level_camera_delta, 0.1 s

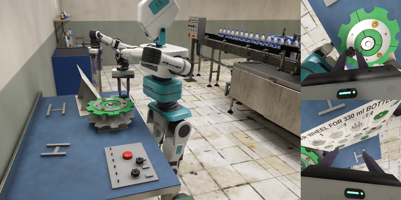R -387 441 1684, 0 100 0, 15 0 99, 98. L -156 509 1344, 0 100 0, -100 0 0, 37. Base. Camera 699, 0 37 93, 100 -1 0

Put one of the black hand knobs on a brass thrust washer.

R500500500 L500506500500500500490 B500500500
